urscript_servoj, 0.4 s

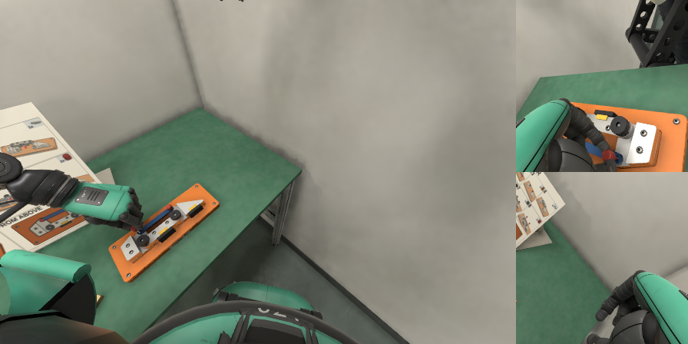R joints 123 2 -76 51 -66 82 163, 498 123 427, 0 0 -100, 26 97 0, 8, tips 15 31 125, 15 63 125, 6 43 74, -10 40 66, -21 39 59. L joints 109 127 -113 134 111 -75 -75, 228 341 59, 0 0 -100, -21 98 0, 3, tips 15 -34 124, 16 -58 125, 7 -45 63, -10 -42 56, -22 -41 51. Torso joints 257. Base. Camera 127 14 454, 61 12 -78, 17 -99 -2
servoj([2.1429, 0.0389, -1.3186, 0.8987, -1.1435, 1.4395, 2.8442]) # right
rq_move(235) # right
set_thumb([0.015, 0.031, 0.125]) # right
set_index([0.015, 0.063, 0.125]) # right
set_middle([0.006, 0.043, 0.074]) # right
set_ring([-0.010, 0.040, 0.066]) # right
set_little([-0.021, 0.039, 0.059]) # right
servoj([1.9092, 2.2163, -1.9713, 2.3438, 1.9413, -1.3062, -1.3019]) # left
rq_move(247) # left
set_thumb([0.015, -0.034, 0.124]) # left
set_index([0.016, -0.058, 0.125]) # left
set_middle([0.007, -0.045, 0.063]) # left
set_ring([-0.010, -0.042, 0.056]) # left
set_little([-0.022, -0.041, 0.051]) # left
set_torso([0.257])
set_base([0.000, 0.000, 0.0000])

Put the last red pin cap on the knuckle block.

servoj([2.1430, 0.0394, -1.3185, 0.8996, -1.1435, 1.4394, 2.8446]) # right
rq_move(236) # right
set_ring([-0.010, 0.041, 0.065]) # right
servoj([1.8989, 2.2118, -1.9980, 2.3426, 1.9249, -1.2777, -1.3118]) # left
rq_move(255) # left
set_thumb([0.015, -0.041, 0.122]) # left
set_index([0.017, -0.050, 0.123]) # left
set_ring([-0.011, -0.042, 0.056]) # left
set_little([-0.021, -0.041, 0.051]) # left
set_base([0.000, 0.000, 0.0002])
